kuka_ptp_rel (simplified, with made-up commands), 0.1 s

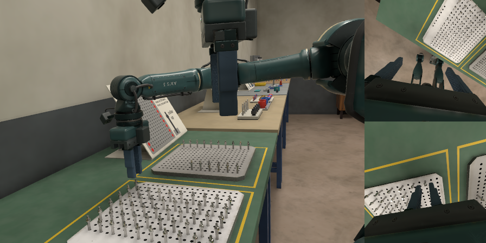R joints 84 21 -85 58 -96 89 -125, 598 -162 64, 0 0 -100, -33 -94 0, 20. L joints 112 37 -84 106 -68 102 -107, 397 126 268, 0 0 -100, 0 -100 0, 110. Torso joints 382. Base. Camera 436 520 319, 5 -98 -19, -100 -4 -7

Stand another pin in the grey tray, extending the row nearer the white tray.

R: PTP_REL {A1 -0.02, A2 -0.10, A3 -0.01, A4 -0.19, A5 -0.01, A6 -0.04, A7 -0.09}
